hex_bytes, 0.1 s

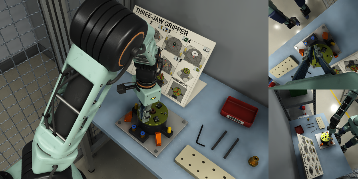R 41 759 558, 0 100 0, -45 0 89, 8. Base. Camera 867, 0 74 67, 100 -1 0

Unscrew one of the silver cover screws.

800800800800800800E1B800800800
